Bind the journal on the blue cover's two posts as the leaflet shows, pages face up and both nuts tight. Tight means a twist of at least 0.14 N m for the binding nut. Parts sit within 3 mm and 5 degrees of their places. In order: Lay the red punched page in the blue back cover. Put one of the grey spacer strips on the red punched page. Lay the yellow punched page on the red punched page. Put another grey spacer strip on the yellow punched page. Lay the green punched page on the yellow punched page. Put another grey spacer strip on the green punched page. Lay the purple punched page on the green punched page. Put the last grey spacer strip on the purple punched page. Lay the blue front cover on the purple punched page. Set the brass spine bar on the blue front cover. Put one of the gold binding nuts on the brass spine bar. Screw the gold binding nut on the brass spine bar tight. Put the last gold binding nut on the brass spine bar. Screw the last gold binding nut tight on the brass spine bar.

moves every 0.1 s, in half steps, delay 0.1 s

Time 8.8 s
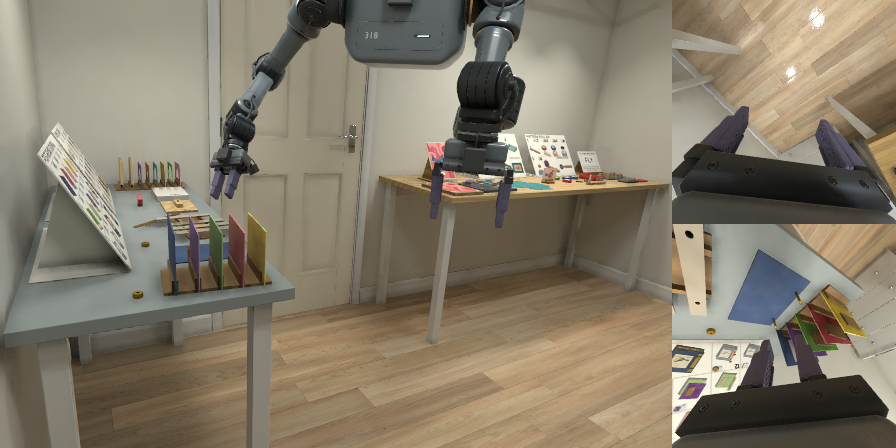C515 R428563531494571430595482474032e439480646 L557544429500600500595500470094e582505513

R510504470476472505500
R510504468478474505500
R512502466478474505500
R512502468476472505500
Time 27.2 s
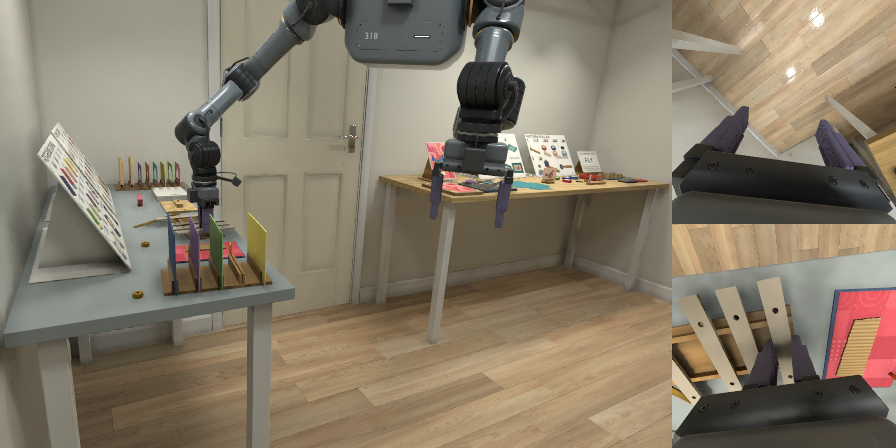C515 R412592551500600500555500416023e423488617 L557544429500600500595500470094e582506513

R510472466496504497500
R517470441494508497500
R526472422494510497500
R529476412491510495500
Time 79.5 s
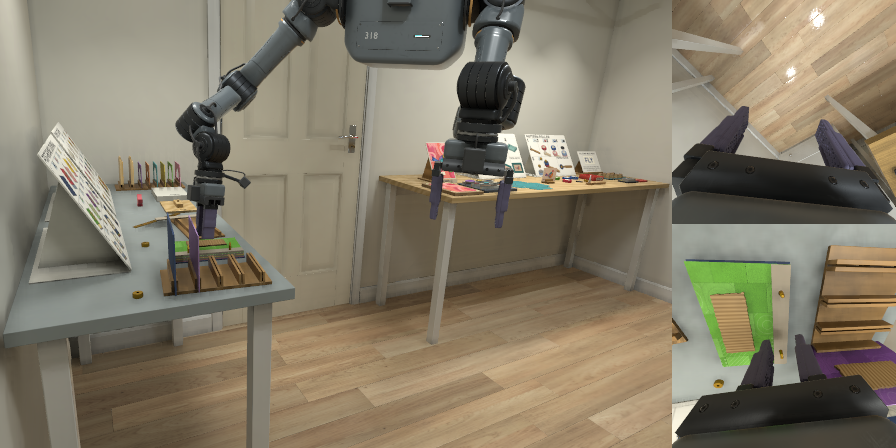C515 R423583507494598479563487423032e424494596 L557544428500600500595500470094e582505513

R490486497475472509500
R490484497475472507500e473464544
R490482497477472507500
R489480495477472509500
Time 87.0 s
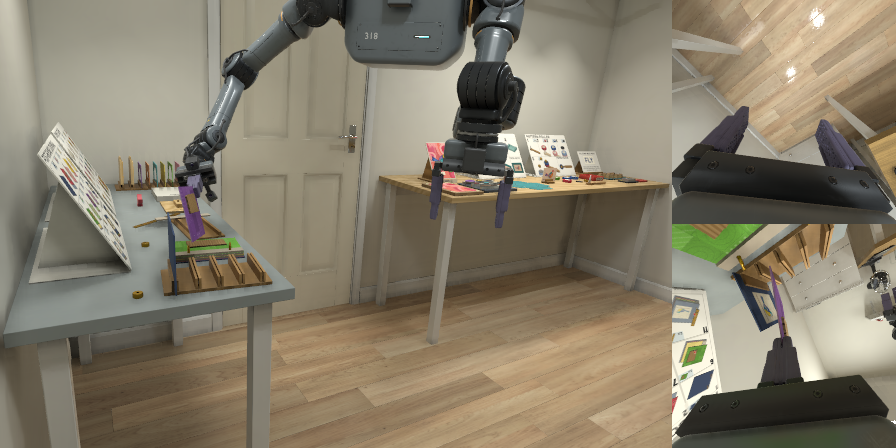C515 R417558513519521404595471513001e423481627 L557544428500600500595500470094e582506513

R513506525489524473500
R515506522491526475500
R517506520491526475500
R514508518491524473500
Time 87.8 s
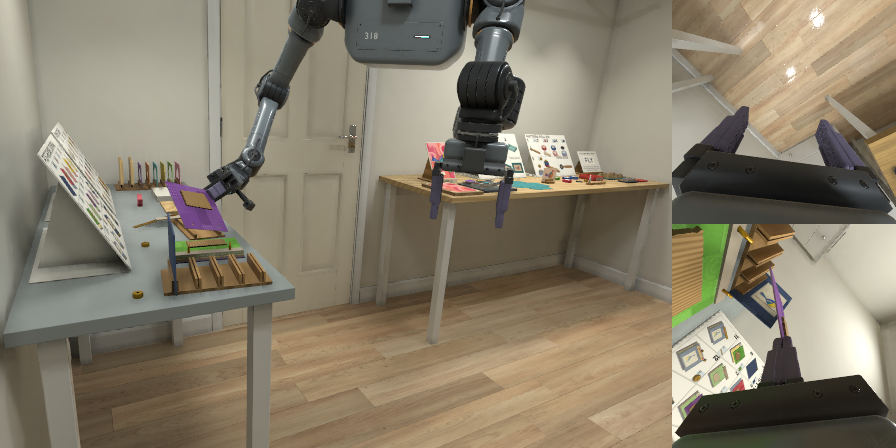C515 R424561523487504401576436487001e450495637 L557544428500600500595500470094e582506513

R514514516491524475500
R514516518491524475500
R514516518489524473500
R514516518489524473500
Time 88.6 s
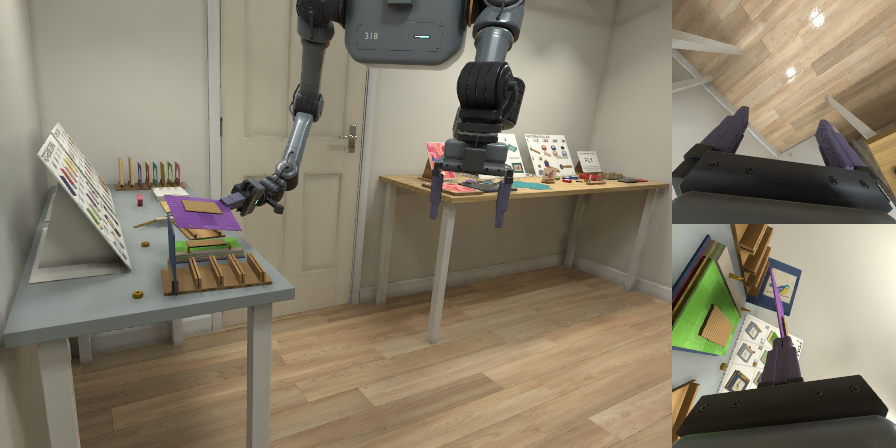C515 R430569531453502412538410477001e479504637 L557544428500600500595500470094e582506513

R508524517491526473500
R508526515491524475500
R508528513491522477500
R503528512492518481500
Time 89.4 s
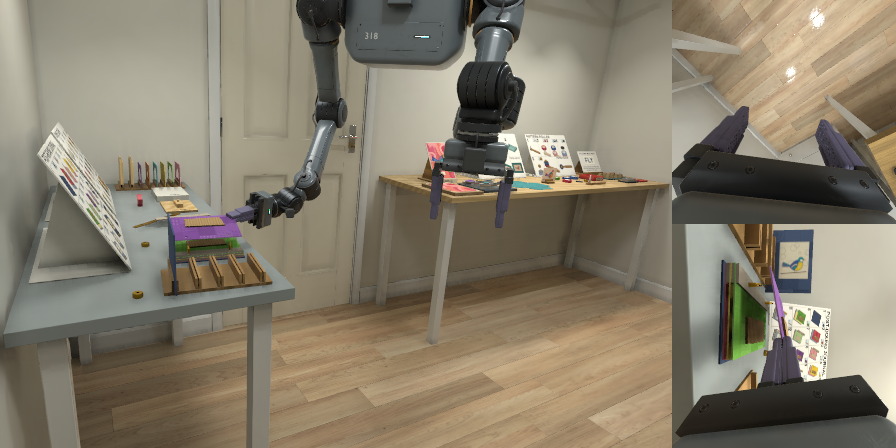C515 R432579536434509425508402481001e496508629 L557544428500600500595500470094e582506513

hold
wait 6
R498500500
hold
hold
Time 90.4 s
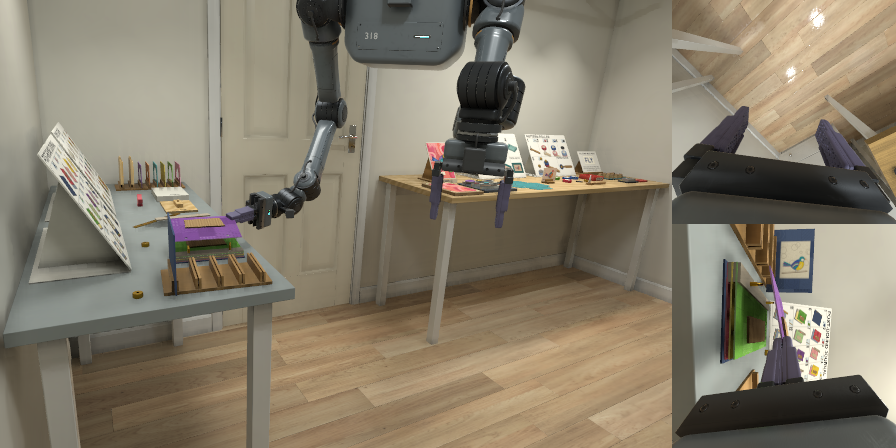C515 R432579536434509425508402481001e496508629 L557544428500600500595500470094e582506513

hold
R502504500
R504508499500498500500
R502512500
R500516500
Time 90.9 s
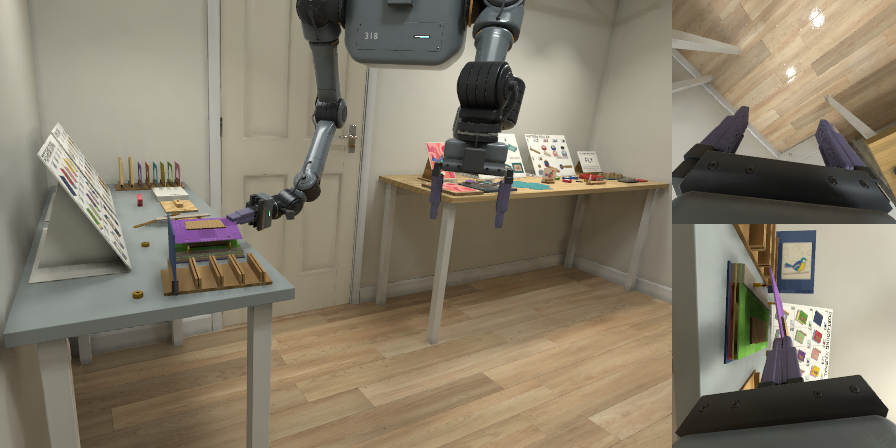C515 R433581536435509425508402481001e495508628 L557544428500600500595500470094e582506513

R500516498
R500512498
R502506502
hold
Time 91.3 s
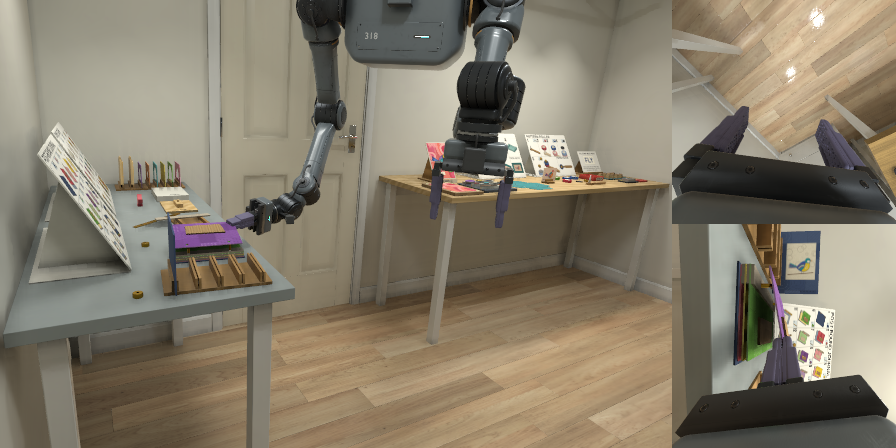C515 R433583536435508425508402482001e495509626 L557544428500600500595500470094e582506513

R504502503
R504502503
R502502502
R500504500
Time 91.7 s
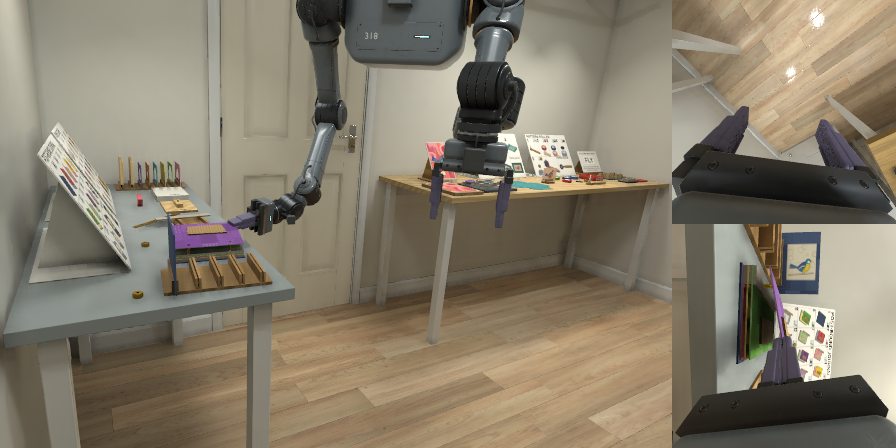C515 R434584536435509425508402481001e496509626 L557544428500600500595500470094e582506513

R498504498
R498504496
R498506496
R498506498
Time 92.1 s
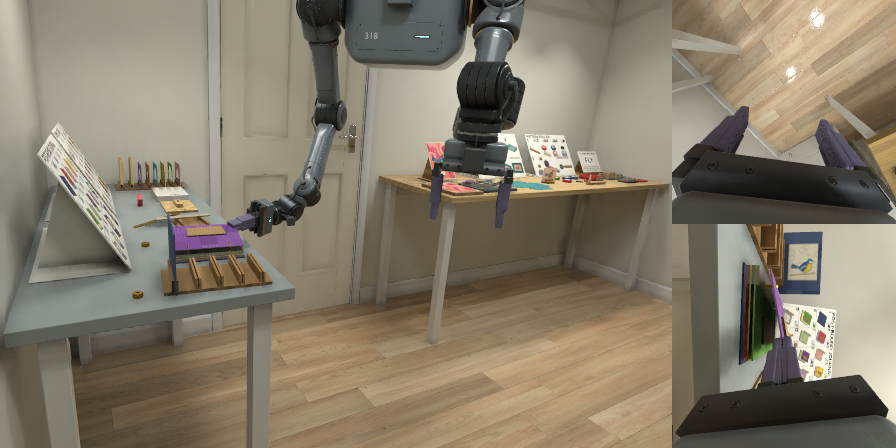C515 R433585536435509425508402481001e495510625 L557544428500600500595500470094e582506513

R498506498
R498508500
R500508500
R500510500
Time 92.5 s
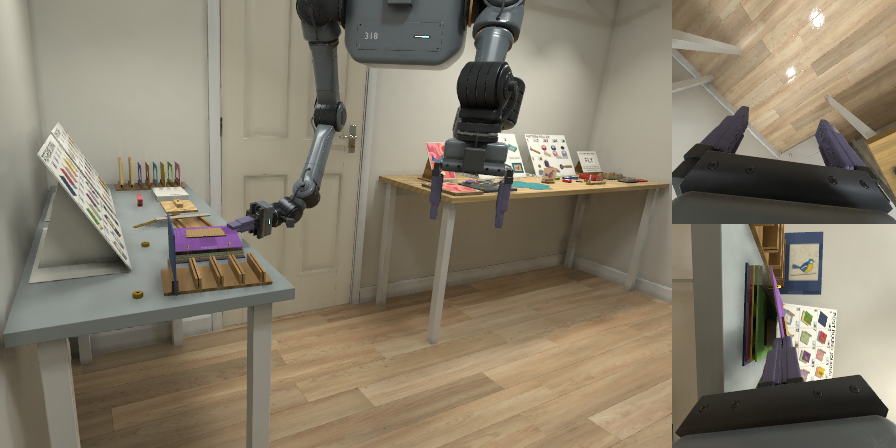C515 R433586536435508425508402482001e495510623 L557544428500600500595500470094e582506513

hold
R498502498502500502500
hold
hold
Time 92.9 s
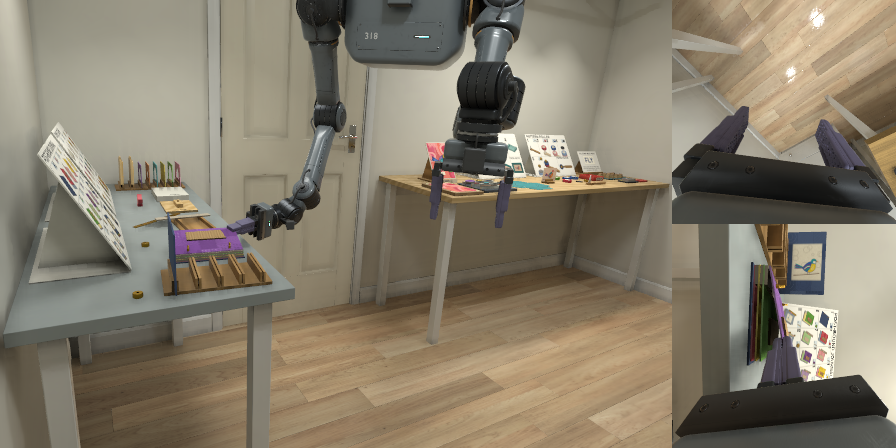C515 R433587535435509425509402481001e495511623 L557544428500600500595500470094e582506513

hold
R500500500500500500514
R500500500500500500508
hold
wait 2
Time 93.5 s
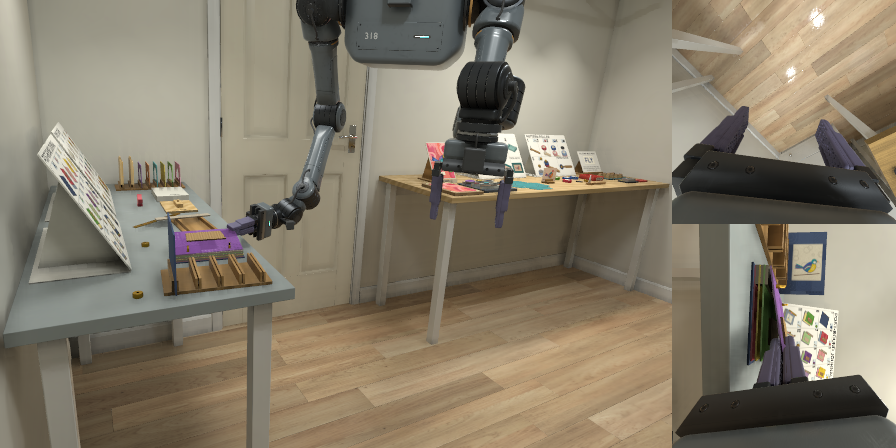C515 R433587535435509425509402481008e495511623 L557544428500600500595500470094e582506513

hold
R504498503
R509498511
R517498524e504490518
R527496537502500500500
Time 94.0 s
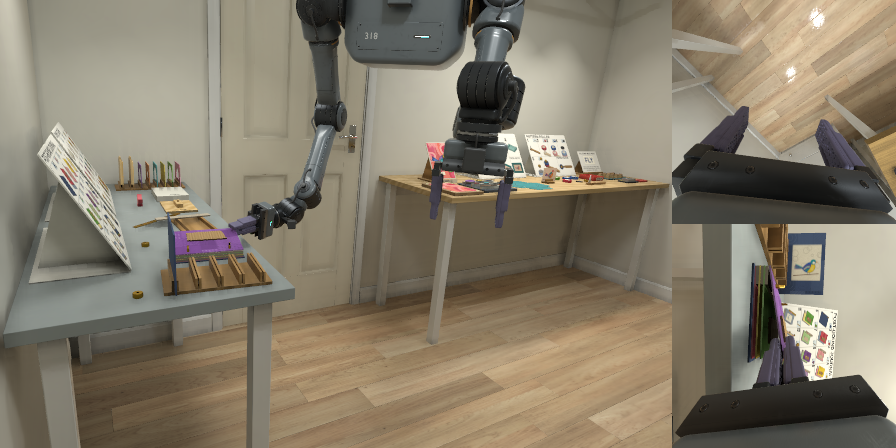C515 R435587538435509425509402481008e496510625 L557544428500600500595500470094e582506513

R523496541508496499500
R511496537516490498500
R490498530522486497529
R475500523528484495500
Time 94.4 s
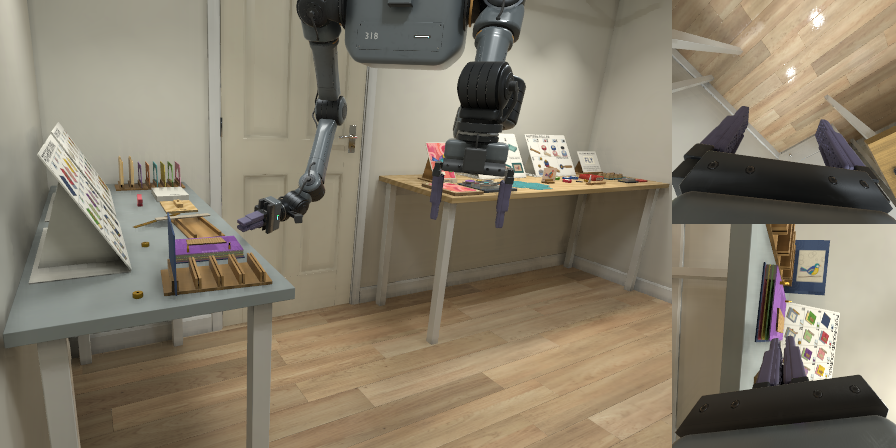C515 R437586546440518422509405471008e493504636 L557544429500600500595500470094e582506513

R469500522531480494500
R465498527532480496500
R463496529532480496500
R463496529534480496500
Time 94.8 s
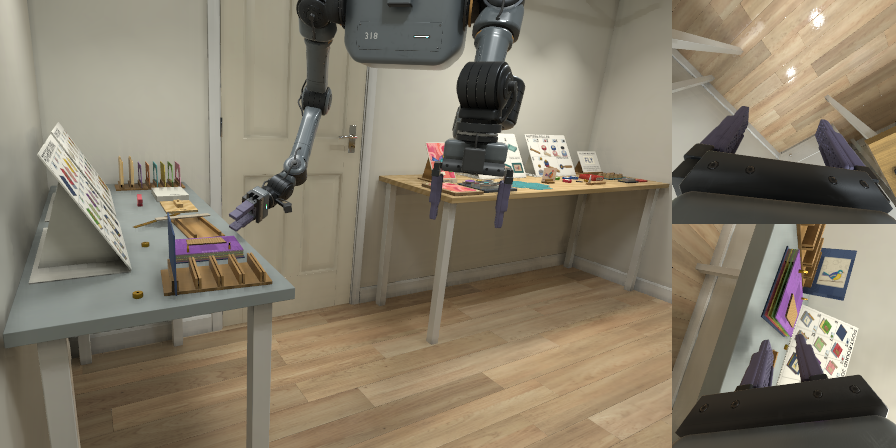C515 R430586552452540422511414450037e479495648 L557544428500600500595500469094e582506513

R460494531534480496500e416450537
R460494533531482494500e415446529
R460494533531482494500
R460494531532480496500
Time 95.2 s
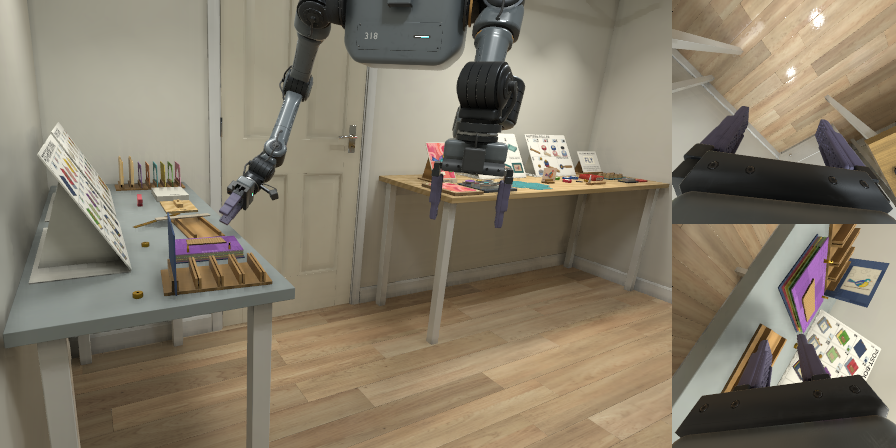C515 R421584559465560428516428432037e461484655 L557544428500600500595500469094e582505513

R458492532534480496500
R458492536534482496500
R458494538532482496500
R460496537531482494500
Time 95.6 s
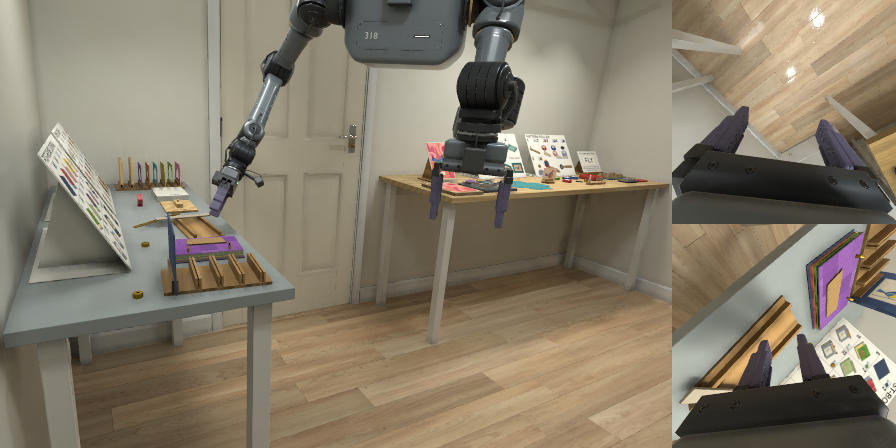C515 R412583567477578441525446419037e444471655 L557544428500600500595500469094e582505513

R458498538533482494500
R456498536534480496500
R458498536534480496500e448470472
R460498535534482496500e469488478
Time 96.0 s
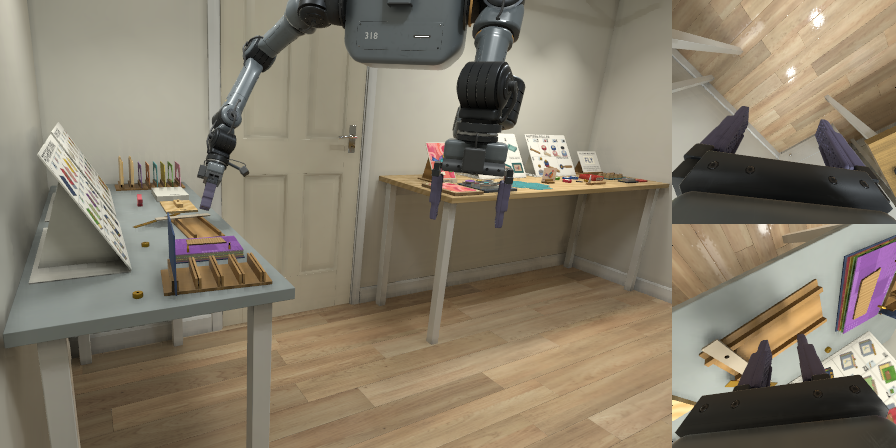C515 R403582575488591460536467413037e430462650 L557544428500600500595500470094e582506513

R464500537531482494500e479502478
R466500533531480494500e474506471
R466502531533480494500e458496457
R465502529534482496500
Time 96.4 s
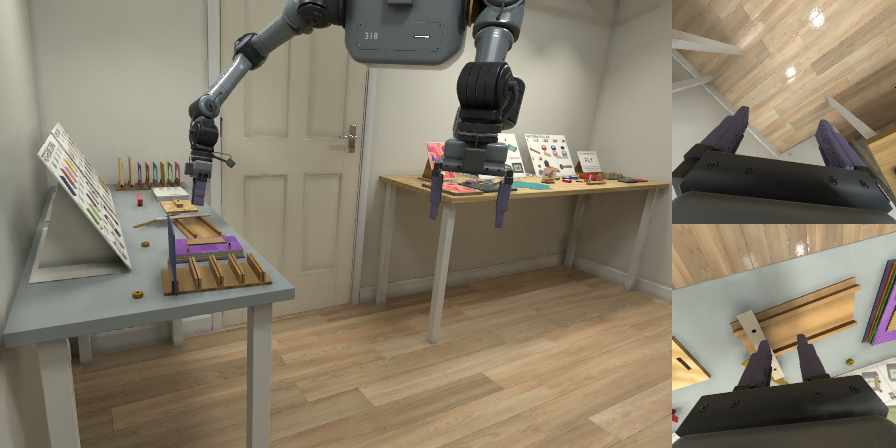C515 R395582583496598482548486413037e423462643 L557544429500600500595500470094e582506513

R471504526530484496500
R478508521522488497500
R488510514514492498500
R495506507
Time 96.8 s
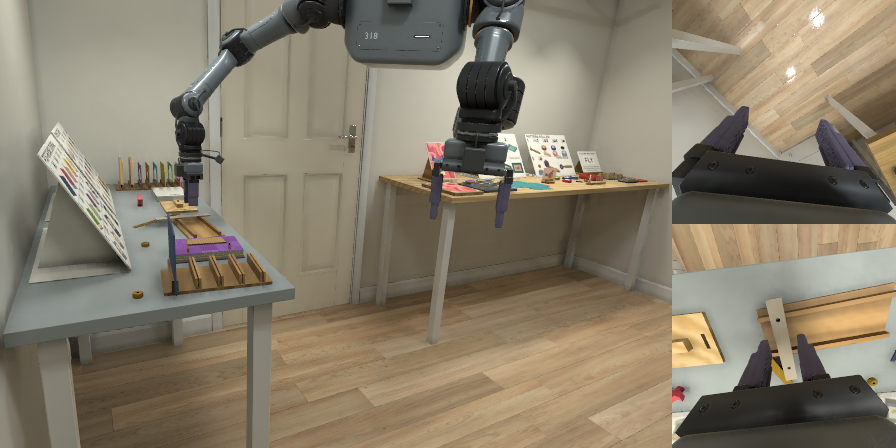C515 R390583588499600499556500417037e416461634 L557544428500600500595500470094e582506513

R500504500
R500502500
hold
hold
hold
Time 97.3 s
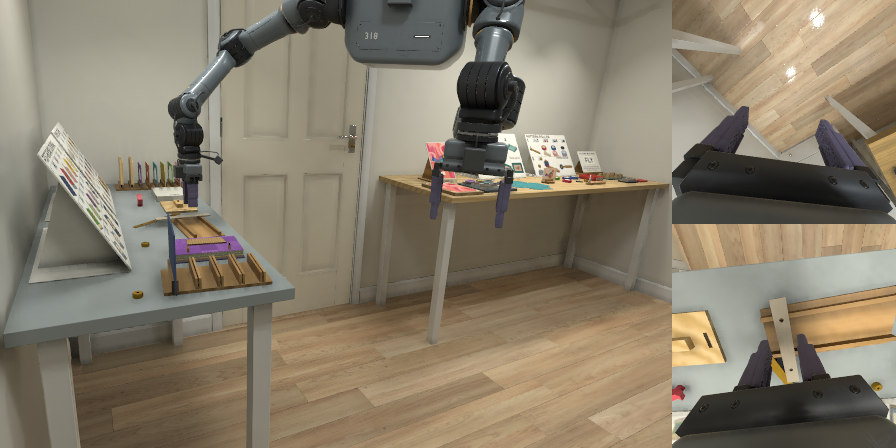C515 R390584588499600500556500417037e416462634 L557544428500600500595500470094e582506513

hold
R502506500
R504514499
R502526500
R500532498500502498500
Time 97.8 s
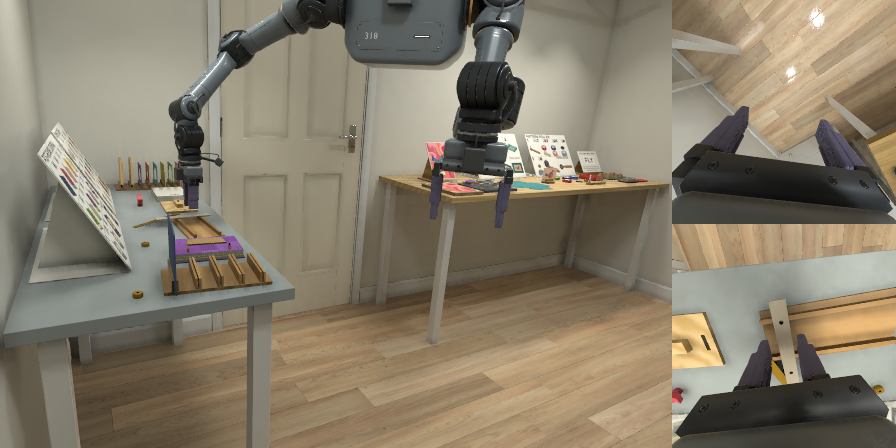C515 R390587588499600500556500417037e416464633 L557544428500600500595500470094e582506513

R500532500
R500526502
R498516502
R498508500
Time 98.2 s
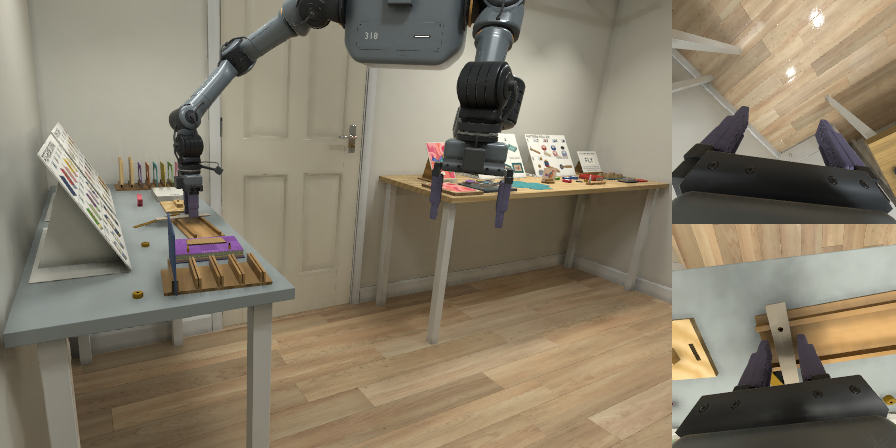C515 R390593588500600500556500417037e418469631 L557544428500600500595500470094e582506513

hold
hold
R500500498500500500463
hold
R500500500
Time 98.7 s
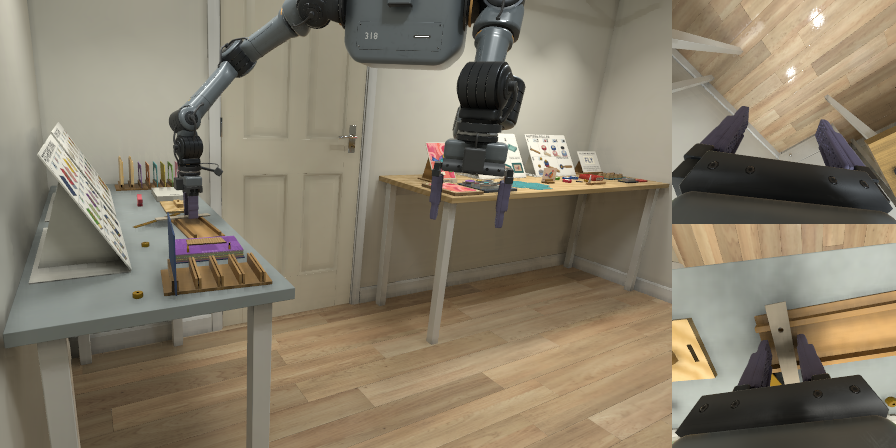C515 R390593588500600500555500417037e418470631 L557544428500600500595500470094e582506513

hold
hold
hold
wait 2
R500492500
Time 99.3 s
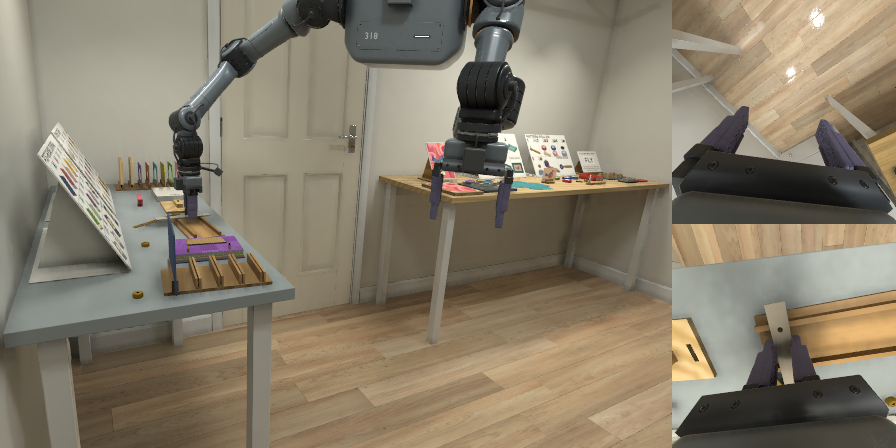C515 R390593588500600500555500417023e418470631 L557544428500600500595500470094e582506513

R503484496
R512478480500502500500
R523476461
R538478437500504500500
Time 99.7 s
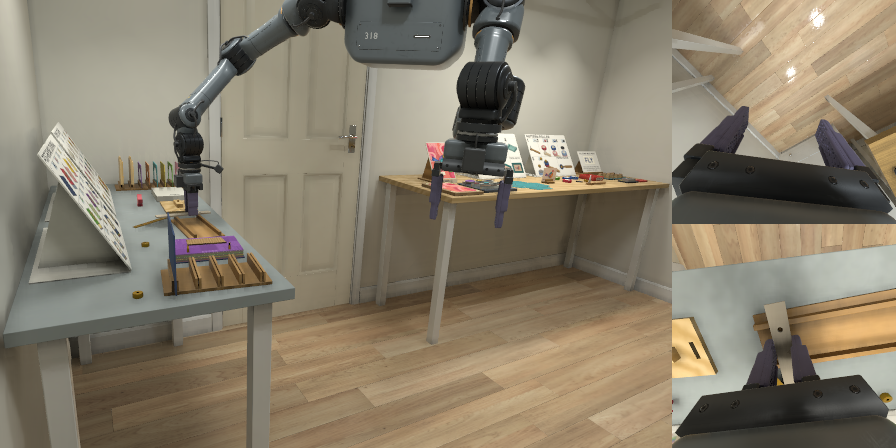C515 R392589585500600500555500416023e417468631 L557544429500600500595500469094e582506513

R550484419500506500500
R555490408502508500500
R552492405500506500500
R552490405500506500500
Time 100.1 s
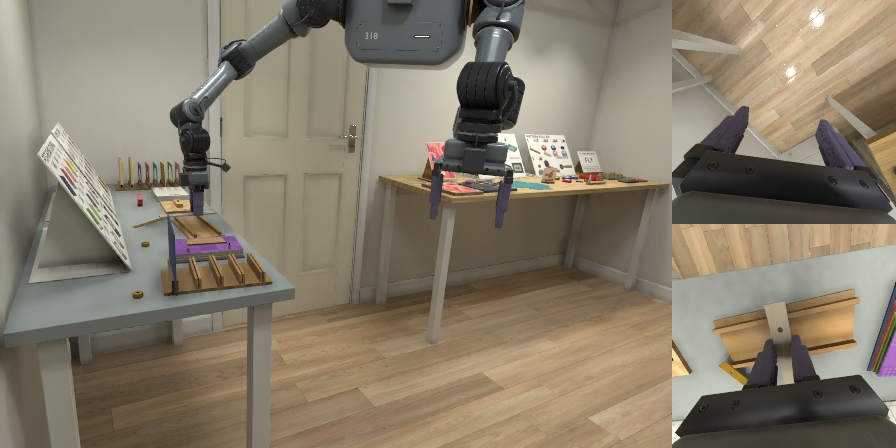C515 R402586567500600500551500414023e418476625 L557544428500600500595500470094e582506513

R557490406500506500500
R553492409500506500500
R551492411500506500500
R551494409500504500500
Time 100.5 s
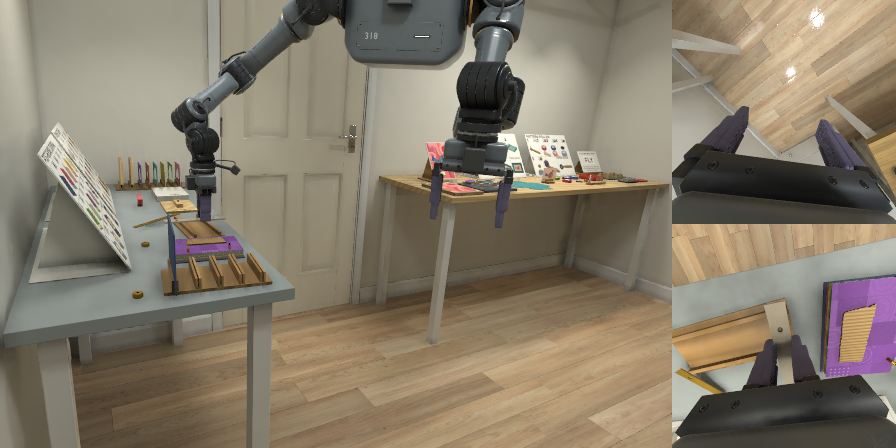C515 R414584546500600500547500412023e422488612 L557544428500600500595500470094e582506513

R552498405500504500500
R549502405500506500500
R543504412500506500500
R537506427500504500500
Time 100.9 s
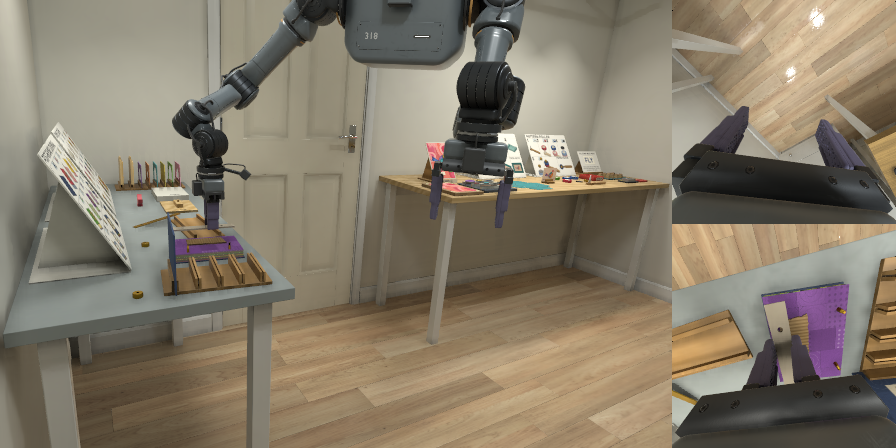C515 R425584525500600500543500410023e427497595 L557544428500600500595500470094e582506513

R531508446500504500500
R520508469
R509504489
R500502500
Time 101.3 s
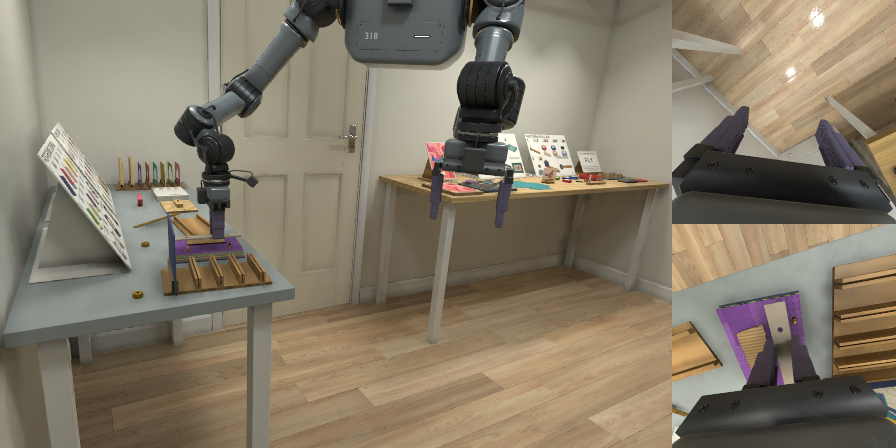C515 R430585515500600500541500409023e431500587 L557544428500600500595500470094e582506513

hold
hold
R500500500
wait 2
R505502489
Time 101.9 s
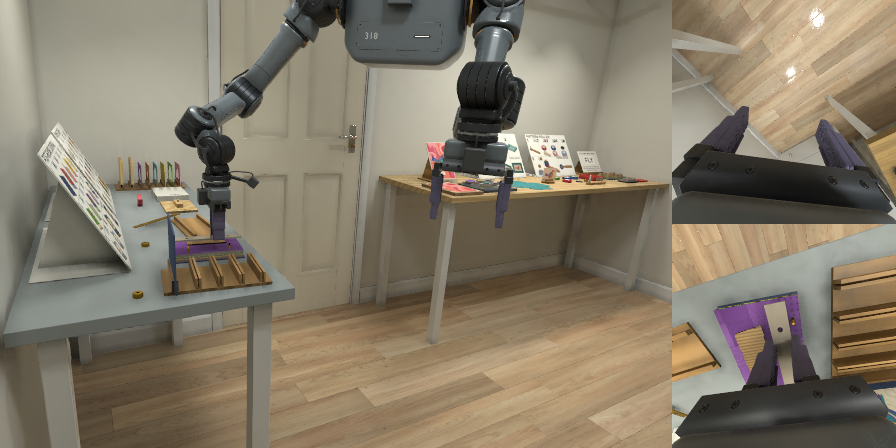C515 R430585515500600500541500409023e431500587 L557544428500600500595500470094e582506513

R510502481500502500500
R512502480
R509502489
R503506496
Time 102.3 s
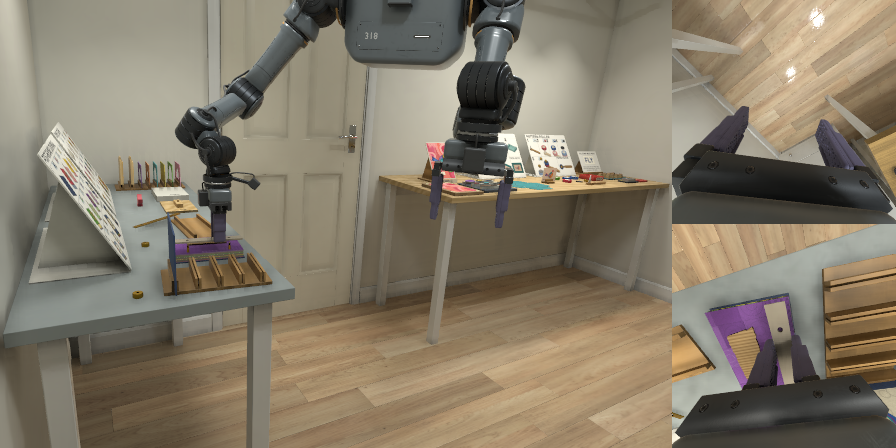C515 R432586512500600500540500409023e432501584 L557544428500600500595500470094e582506513

R500508498
R502510500
R502514502
R500518502
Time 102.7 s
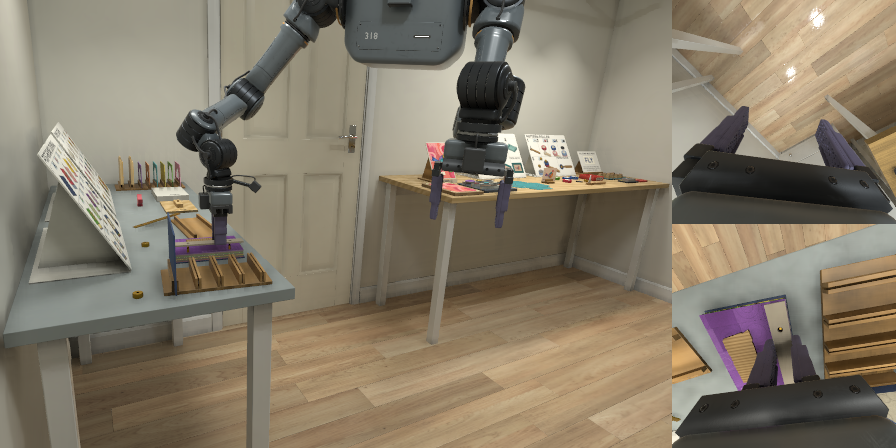C515 R432588511500600500540500409023e433501584 L557544428500600500595500470094e582506513

R501522504
hold
R502506502
hold
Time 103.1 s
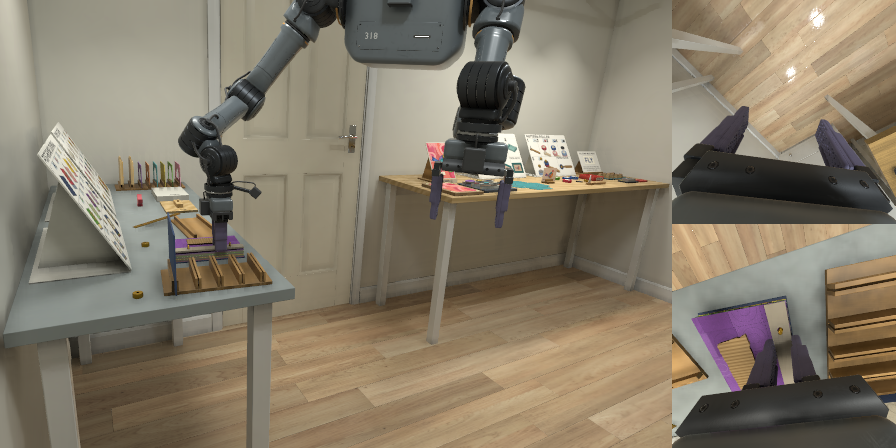C515 R432591512500600500541500409023e433502584 L557544428500600500595500470094e582506513

hold
hold
R500500500500500500514
R500500500500500500509
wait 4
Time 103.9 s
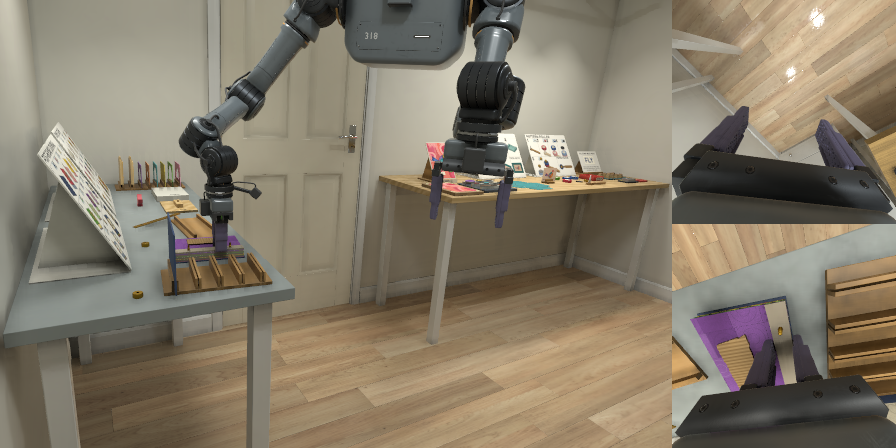C515 R432591512499600500540500409032e433502584 L557544428500600500595500470094e582506513

R500494500
R500486500
R496478499496496501500
R494470497490488503500
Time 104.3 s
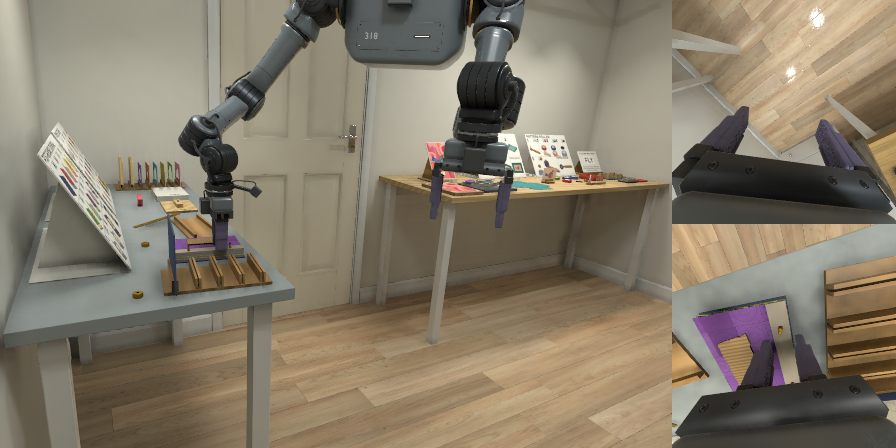C515 R432589511499600499541500409032e432501585 L557544428500600500595500470094e582506513

R487470496485480506500
R481478492481476508500
R477484493477474509500
R479486493477472507500
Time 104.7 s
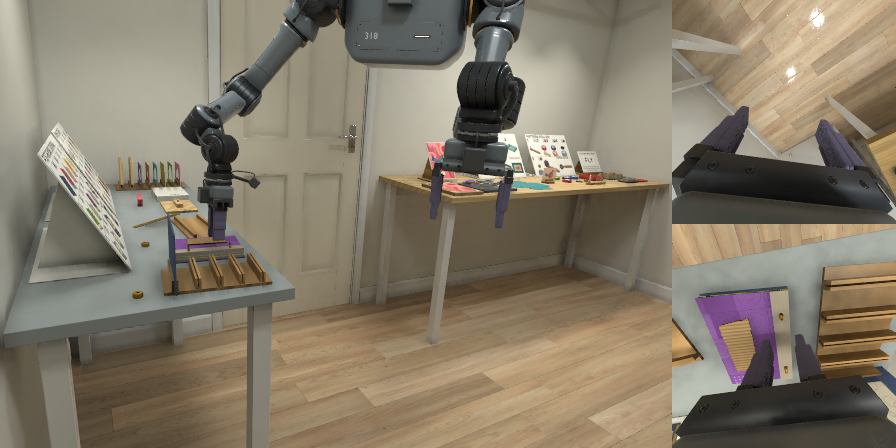C515 R429584510495599487555491417032e427497595 L557544428500600500595500470094e582506513

R481486492477472509500
R480484488475472509500
R478484489475472509500
R474482489477474509500e472462532
